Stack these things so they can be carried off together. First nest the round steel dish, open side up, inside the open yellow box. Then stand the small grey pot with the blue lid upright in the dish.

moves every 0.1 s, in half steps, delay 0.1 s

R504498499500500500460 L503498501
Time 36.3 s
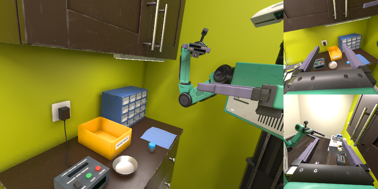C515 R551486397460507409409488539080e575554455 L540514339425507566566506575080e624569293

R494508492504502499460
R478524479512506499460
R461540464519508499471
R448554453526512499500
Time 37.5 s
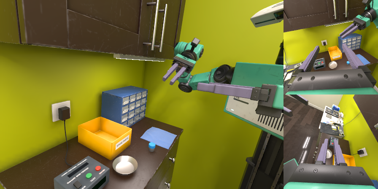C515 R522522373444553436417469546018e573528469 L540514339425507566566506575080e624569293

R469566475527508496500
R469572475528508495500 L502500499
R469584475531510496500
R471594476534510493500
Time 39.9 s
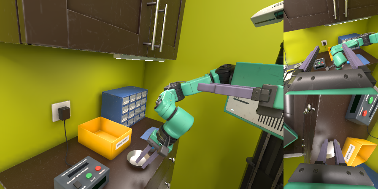C515 R507598365454588516417452529018e545540427 L540514339425507566566506575080e625569293

R501498502
hold
R508494509500496500500
R518490519500490500500
R530490533500484500500
R539492543500478500500
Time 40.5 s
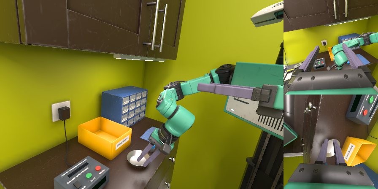C515 R510597367454588513416452524018e546539433 L540514338425507566566506574080e625569293

R543494548500476500500
R543500548500476500500
R538504542502478499500
R530506533502482499500
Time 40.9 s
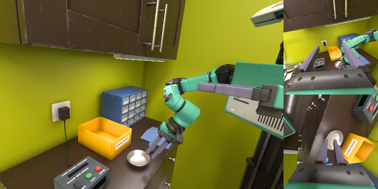C515 R519597378451587504413451509018e552535448 L540514339425507566566506574080e625569293

R518504519499490498500
R509502506499496498500
hold
hold
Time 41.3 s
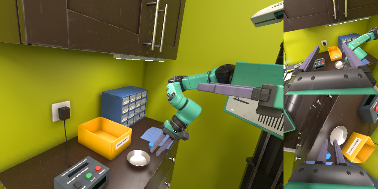C515 R522597381452588501412452503018e554534452 L540514339425507566566506575080e624569293

R501500502
R497506502
R492514503
R489520502
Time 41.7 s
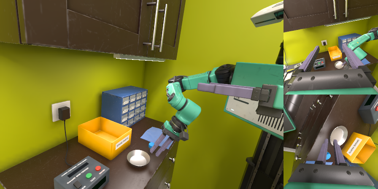C515 R521599381452588501412452503018e555534452 L540514339425507566566506575080e624569293

R487524502
R487524499
R490522500
R493516500
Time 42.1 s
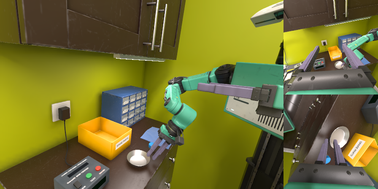C515 R518604381452588501412452503018e555536451 L540514339425507566566506575080e624569293

R494512502
hold
hold
hold
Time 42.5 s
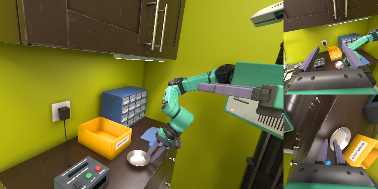C515 R517607382452588501412452503018e555536451 L540514339425507566566506575080e624569293

R503498501501500502482
hold
R502500499500500500500
hold
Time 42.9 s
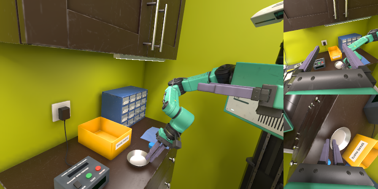C515 R517607382452588501413452502003e555536450 L540514339425507566566506575080e624569293

hold
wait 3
R501482502
R499464503
R492442506500502500500
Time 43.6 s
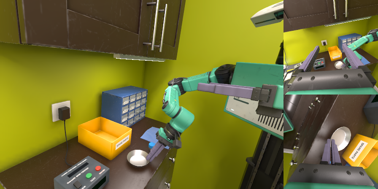C515 R517604382452588501412452502003e554535451 L540514339425507566566506575080e624569293

R485422510500506500500
R479410515501508497500
R471410518501508497500
R458424527502510499500
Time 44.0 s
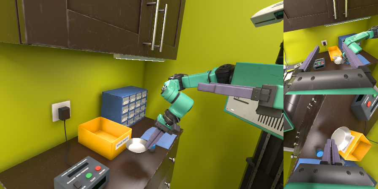C515 R513587384453588503412453506003e553528453 L540514339425507566566506575080e625569293

R443444534500510500500
R429468541500510500500
R417488549500510500500
R410500552500510500500
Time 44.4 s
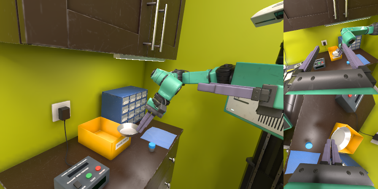C515 R499577392455589507412454513003e553525455 L540514339425507566566506575080e625569293

R408504553500510500500
R411504551500508500500
R417502549498508501500
R431502540499506503500
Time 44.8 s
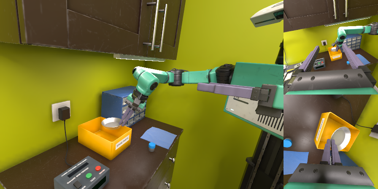C515 R478578404458590509412456519003e551525452 L540514339425507566566506575080e625569293

R450500530501504502500
R474498515501504502500
R495498503
hold
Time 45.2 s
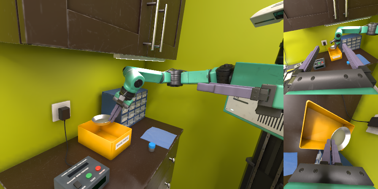C515 R469579409458590511413456523003e550525450 L540514339425507566566506575080e625569293

hold
hold
hold
R498516501
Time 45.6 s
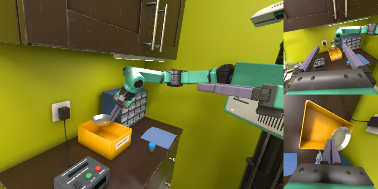C515 R469579409457590511413456522003e550525450 L540514339425507566566506575080e625569293

R497536502
R494554502
R492566503
R492566503
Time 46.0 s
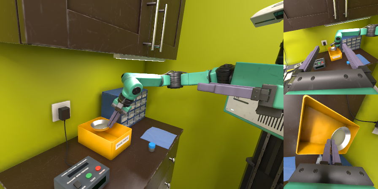C515 R467590410458590511413456523003e549529447 L540514339425507566566506575080e625569293

R495560503
R499548503
R503534501
R502522499
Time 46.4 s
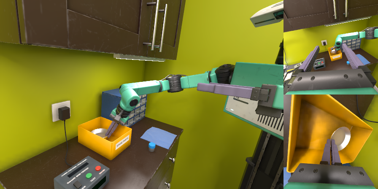C515 R466602411458590511413456522003e549533445 L540514339425507566566506575080e625569293

R502514499500500500515
R503506501500500500512
hold
hold
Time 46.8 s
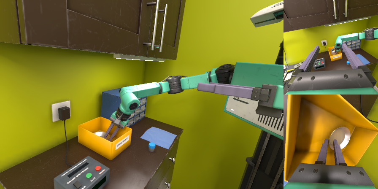C515 R466604410458590511413456522015e549533444 L540514339425507566566506575080e625569293

hold
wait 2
R506486498
R512470496
R516450499
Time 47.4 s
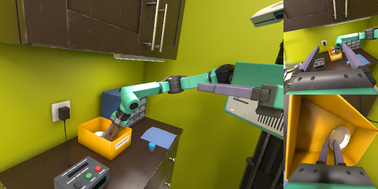C515 R467602410457590511413456522015e550532446 L540514339425507566566506575080e625569293

R519434496
R525424495497502499500
R531424496494504499540
R540438494488510501540
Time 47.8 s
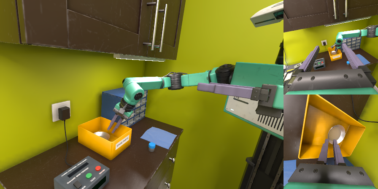C515 R471588409457590510413456524015e552527452 L540514339425507566566506575080e625569293

R552458494483514500540
R563476493477518499540
R569486491474520501517
R570496493471522500500
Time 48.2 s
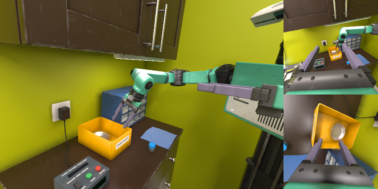C515 R483580408457590502417460539065e559524461 L540514339425507566566506574080e625569293

R570504493471522500500
R568514492473522499500
R565522492472522498500
R562528491470522499500
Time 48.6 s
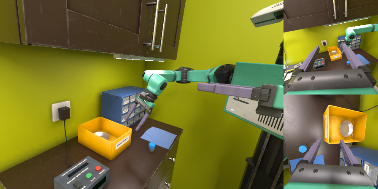C515 R498581406455589490426469560065e570520469 L540514339425507566566506574080e624569293

R561530494471522500500
R561532494472520502500
R563530493474520501500
R560528492473520499500
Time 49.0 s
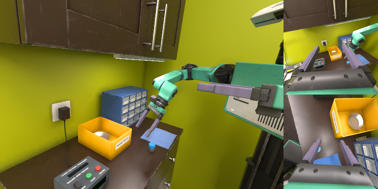C515 R511589405452585479438484577065e579513474 L540514339425507566566506574080e624569293

R556526493474520501500
R547522494478516500500
R535516495484510499500
R520508498492506498500
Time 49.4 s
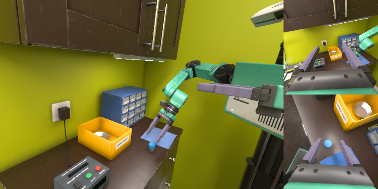C515 R522594404448580471449498586065e584509475 L540514339425507566566506575080e624569293

hold
hold
hold
R499506498
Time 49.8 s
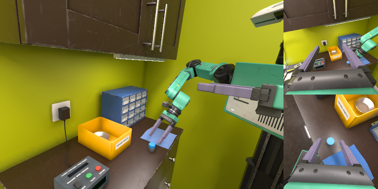C515 R523595404448580470450500587065e584509476 L540514339425507566566506575080e624569293

R496514498
R495522496
R495528496
R494528495
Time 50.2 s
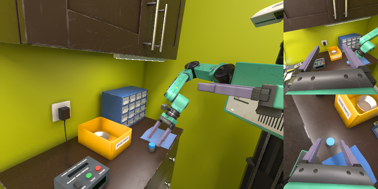C515 R522600403448580470450500587065e581513475 L540514339425507566566506575080e624569293

R494528495
R497524495
R498516497
hold
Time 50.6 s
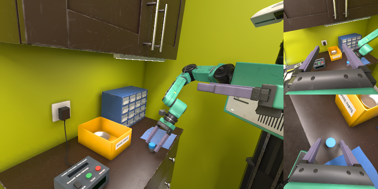C515 R520605402448580470450500587065e578517474 L540514339425507566566506575080e624569293

hold
R503498501501500502463
hold
R502500499
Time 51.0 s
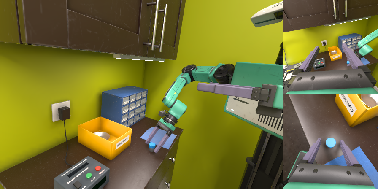C515 R520606402447580470450500587051e578517474 L540514339425507566566506575080e624569293

hold
hold
hold
R502498499500500500495
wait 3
R500486500500502500500
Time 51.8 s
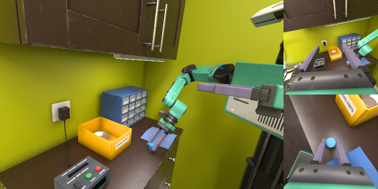C515 R520606402448580470450500587032e578517474 L540514339425507566566506575080e624569293

R494470502500504500500
R483456504500508500500
R470448506500514500500
R451444507500524500500
